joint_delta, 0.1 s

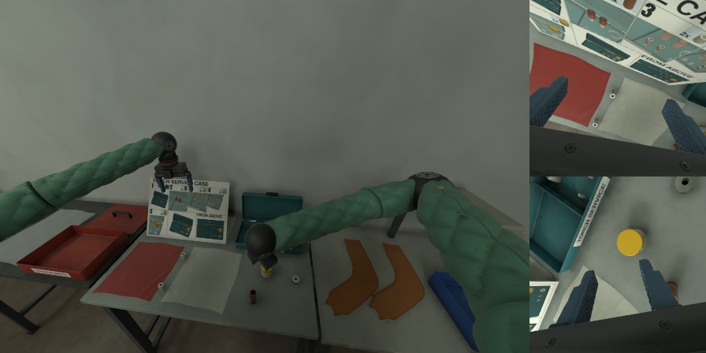R joints 85 32 -104 133 -129 89 -18, 570 -13 144, 41 -3 -91, -77 -55 -33, 50. L joints 77 53 -70 97 83 -100 42, 820 352 285, 0 0 -100, 0 -100 0, 110. Torso joints 752. Camera 156 -1 717, 87 -4 -49, -5 -100 0

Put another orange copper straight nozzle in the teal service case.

R515485484505520491435500 L501500500500501499500500 T498
